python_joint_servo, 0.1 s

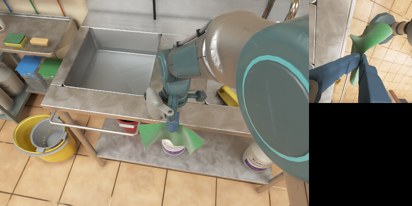R joints -29 36 103 6 47 -66, 476 263 984, -14 0 -99, -99 -1 14, 4. Torso joints 263. Camera 162 234 1623, 52 13 -85, 17 -98 -4
arm.servo_j([-0.499, 0.636, 1.806, 0.096, 0.824, -1.151])
arm.gripper.move(0.004)
torso.move(0.263)

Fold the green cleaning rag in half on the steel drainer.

arm.servo_j([-0.498, 0.636, 1.805, 0.097, 0.827, -1.153])
arm.gripper.move(0.000)
